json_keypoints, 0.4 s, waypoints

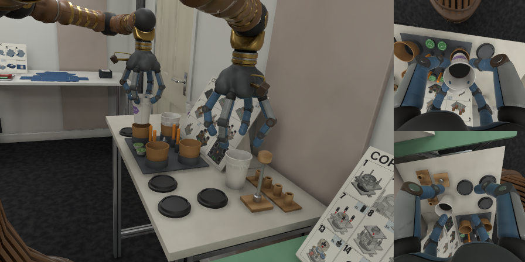R 617 -382 208, 1 0 -100, -60 80 -1, 101, tips 0 -60 179, 60 0 178, 0 60 179, -60 0 178. L 498 105 192, 0 0 -100, -79 61 0, 69, tips 0 44 178, 43 0 178, 0 -45 178, -44 0 178. Base. Camera 222 -972 453, 41 85 -33, 91 -41 9
{"right": {"points": [616.2, -381.8, 328.5, 653.5, -430.4, 208.9, 581.0, -333.5, 208.1], "thumb": [0.0, -60.4, 178.6], "index": [59.9, 0.1, 178.3], "middle": [-0.1, 60.2, 178.6], "ring": [-60.2, -0.2, 178.3]}, "left": {"points": [497.8, 105.6, 311.7, 462.5, 132.8, 191.7, 533.0, 78.1, 191.7], "thumb": [0.0, 44.4, 177.7], "index": [42.8, 0.4, 177.7], "middle": [0.3, -44.5, 177.7], "ring": [-43.9, -0.1, 177.8]}, "base": [0.0, 0.0, 0.000]}

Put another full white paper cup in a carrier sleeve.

{"right": {"points": [616.5, -382.2, 328.1, 653.7, -430.9, 208.5, 581.3, -334.0, 207.7], "thumb": [0.0, -60.5, 178.6], "index": [60.2, 0.2, 178.3], "middle": [-0.1, 60.3, 178.6], "ring": [-60.5, -0.2, 178.3]}, "left": {"points": [498.4, 106.4, 285.0, 469.1, 129.3, 165.0, 527.4, 83.2, 165.0], "thumb": [0.0, 38.5, 175.7], "index": [34.8, 0.4, 174.6], "middle": [-1.7, -35.5, 174.7], "ring": [-34.6, -0.8, 175.0]}}
